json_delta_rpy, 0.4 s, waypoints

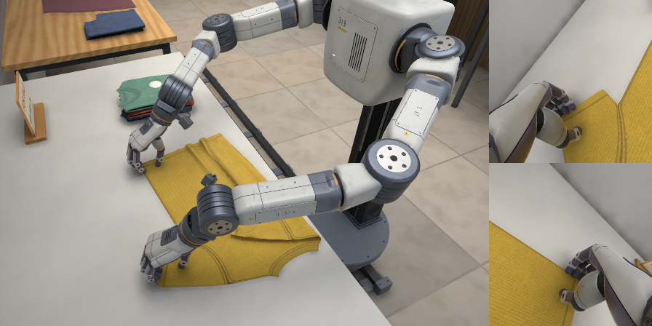R 721 -54 16, 3 0 -100, 99 12 3, 28, tips 15 25 124, 21 68 125, 4 68 125, -12 68 122, -28 71 109. L 759 274 17, 3 -2 -100, -92 39 -3, 31, tips 15 -24 124, 21 -69 126, 4 -70 126, -12 -70 122, -27 -72 109. Base. Camera 795 717 685, -32 -67 -67, -90 43 0

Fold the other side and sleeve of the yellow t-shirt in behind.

{"right": {"position": {"x": -0.1, "y": 0.0, "z": -2.7}, "grip": 0.20, "thumb": {"thumb_x": 0.0, "thumb_y": 5.4, "thumb_z": -0.1}, "index": {"index_x": 0.0, "index_y": -4.0, "index_z": 0.0}, "middle": {"middle_x": 0.0, "middle_y": -4.0, "middle_z": 0.0}, "ring": {"ring_x": 0.0, "ring_y": -5.0, "ring_z": 0.0}, "little": {"little_x": 0.0, "little_y": -5.0, "little_z": 0.0}}, "left": {"position": {"x": -0.1, "y": 0.1, "z": -2.3}, "grip": 0.21, "thumb": {"thumb_x": -0.2, "thumb_y": -5.1, "thumb_z": -0.1}, "index": {"index_x": 0.0, "index_y": 6.0, "index_z": 0.0}, "middle": {"middle_x": 0.0, "middle_y": 6.0, "middle_z": 0.0}, "ring": {"ring_x": 0.0, "ring_y": 5.0, "ring_z": 0.0}, "little": {"little_x": 0.0, "little_y": 5.0, "little_z": 0.0}}}
